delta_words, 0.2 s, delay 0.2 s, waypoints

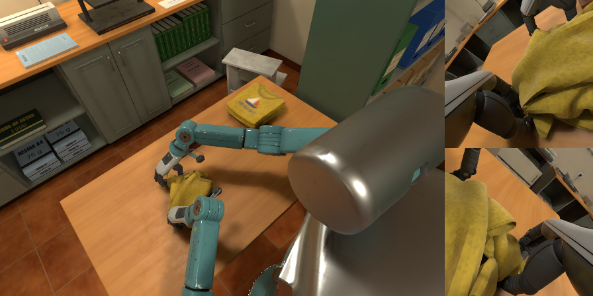R -237 865 517, -1 100 0, -88 -1 -48, 42, tips 15 15 124, 21 75 126, 4 68 125. L -172 865 342, 0 100 0, 97 0 -23, 13, tips 15 -31 124, 21 -60 125, 4 -59 125. Base. Camera 880, -4 80 60, 100 5 0

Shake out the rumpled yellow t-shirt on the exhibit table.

R down 4 away 1 tipright 1 close 15t500508500i500491499m500492500 L right 1 down 3 tipaway 0 close 13t500494500i500508500m500508500 B500500500
